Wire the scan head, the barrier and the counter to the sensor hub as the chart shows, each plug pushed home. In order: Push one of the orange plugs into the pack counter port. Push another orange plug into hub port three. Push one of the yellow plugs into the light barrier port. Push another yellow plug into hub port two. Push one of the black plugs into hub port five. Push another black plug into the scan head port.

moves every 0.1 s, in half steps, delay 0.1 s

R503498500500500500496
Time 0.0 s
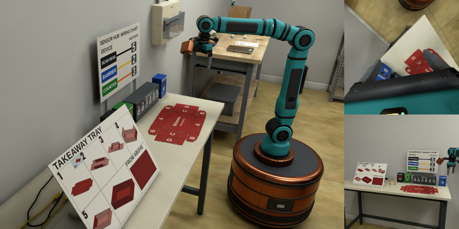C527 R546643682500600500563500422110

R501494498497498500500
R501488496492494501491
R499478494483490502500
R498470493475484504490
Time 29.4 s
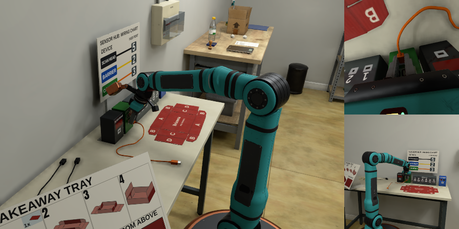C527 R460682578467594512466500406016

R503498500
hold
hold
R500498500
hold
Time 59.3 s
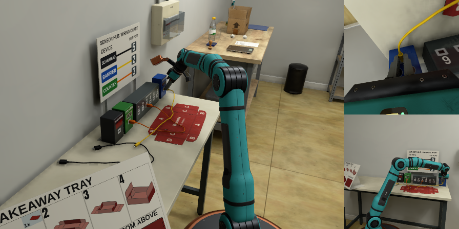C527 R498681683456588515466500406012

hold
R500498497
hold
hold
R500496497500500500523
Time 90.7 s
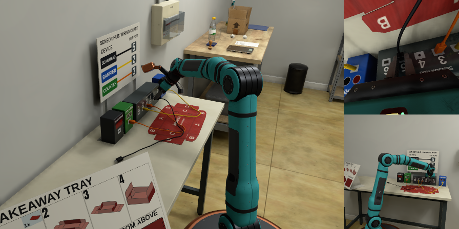C527 R485681647449584518466500406016

hold
R490500503
R498500499
R501500498
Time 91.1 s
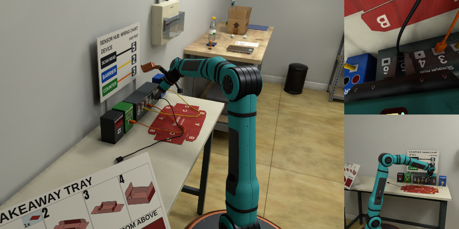C527 R484681648448584518466500406016

hold
hold
R500498500502500501510
R500498500500498500507
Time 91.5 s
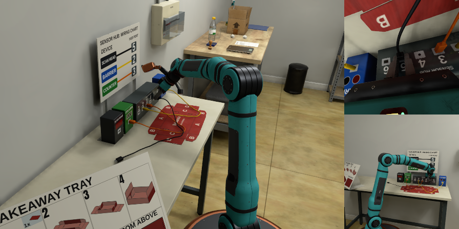C527 R484681648447583519466500406016

R504500498500498497500
R509500494499500494500
R512502494499500492500
R512502494497500490500
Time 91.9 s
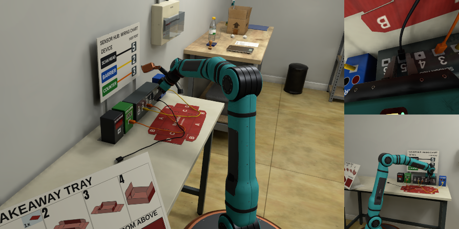C527 R485681647449584518466500406023

hold
hold
hold
hold
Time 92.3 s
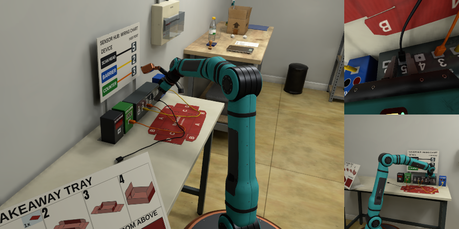C527 R486682647452586517466500406023

R504498498
R505500496500500500477
hold
hold
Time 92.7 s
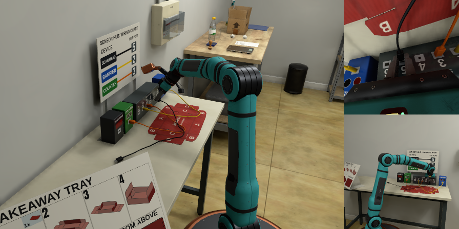C527 R486682647452586517466500406016

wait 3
R504496498498500493500
R507494498495500486500
R508494499493500480500
R507492498493500480500
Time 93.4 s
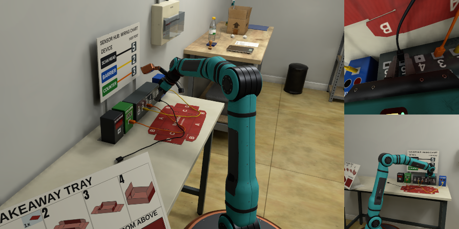C527 R487682647455588516466500406016

R500494500495500484500
R492494504
R486498505
R484498505
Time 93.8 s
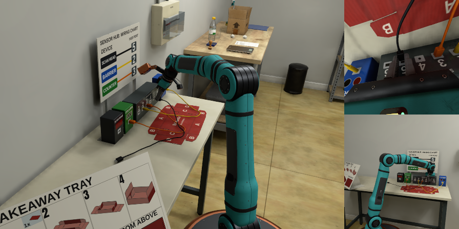C527 R487681647464593513466500406016

R485498504
R484500505
R482500507
R480500507
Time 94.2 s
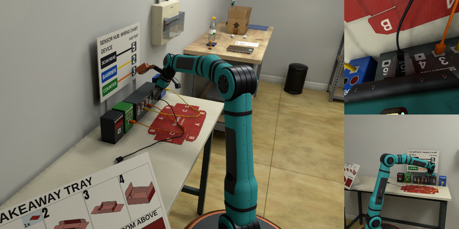C527 R485681647465593513466500406016

R482500507
hold
R493500502
R500500500
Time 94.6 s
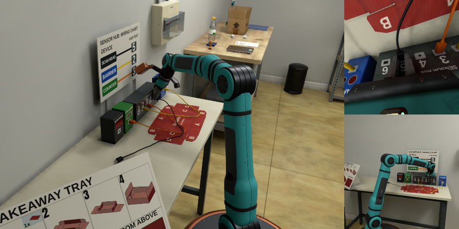C527 R484681648466593512466500406016

R502500501
hold
R500498500
hold
hold
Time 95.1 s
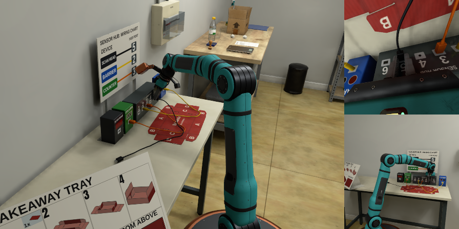C527 R484681648465593512466500406016

R500498500502500501518
hold
hold
hold
hold
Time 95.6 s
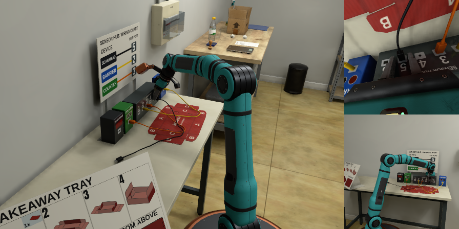C527 R484681648465593513466500406034

hold
R505488496500498500500
R512478491500494503500
R519460474500486503500
R520452453500478503500
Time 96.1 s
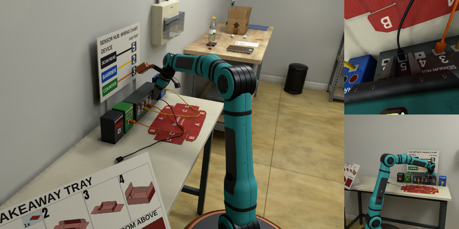C527 R484680648464593512467500405034

R508458419502472501500
R492472391500468503500
R477486370499468502500
R471496366499470502500
